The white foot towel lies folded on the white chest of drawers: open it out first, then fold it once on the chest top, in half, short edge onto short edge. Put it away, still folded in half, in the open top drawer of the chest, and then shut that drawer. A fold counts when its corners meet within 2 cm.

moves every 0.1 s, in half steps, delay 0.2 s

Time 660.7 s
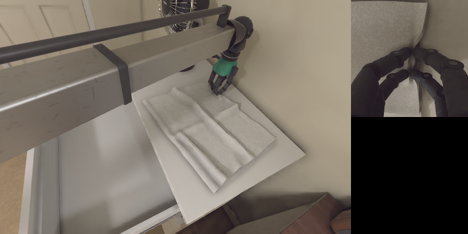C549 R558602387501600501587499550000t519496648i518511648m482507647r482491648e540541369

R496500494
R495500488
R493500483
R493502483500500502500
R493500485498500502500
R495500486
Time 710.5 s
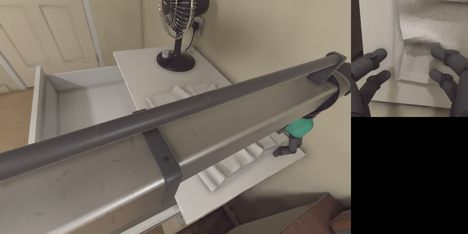C549 R590597321500600500441500581060t518462646i518538647m482538647r482462647e569535309

R500468500e498468500
hold
hold
R496502502500498500500i500501500m500501500r500499500
R475500516500482500500t500491500i500509500m500509500r500490500
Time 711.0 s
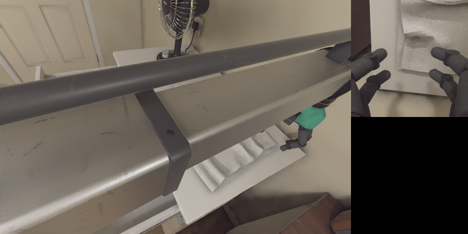C549 R590590321500600500441500581060t518462646i518538647m482538647r482462647e569529309

R449500532500464500500t500483500i500518500m500518500r500482500
R424500550500446500500t500477500i500524500m500524500r500476500
R407500561500432500500t500475500i500527499m500527499r500474499
R399500566500424500500t500481500i500520499m500520499r500480499
R397500566500424500500t500491500
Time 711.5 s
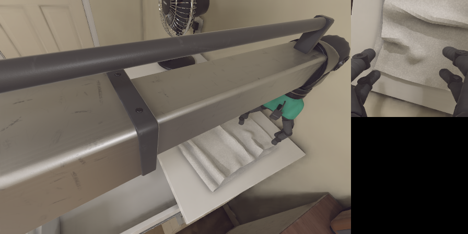C549 R574590331500600500414500551111t518436647i518563647m482563648r482437647e553529318

R397500566500424500500t500496500
R399500566500424500500t500499500
R399500566500426500500
R403500565500428502500
R422500552500442502500
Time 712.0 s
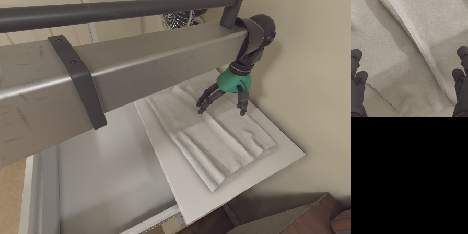C549 R545590350501600500402501480126t518426647i518574646m482574647r482426646e526529334

R449500534502462500500
R475500516502480500500
hold
hold
R500500500
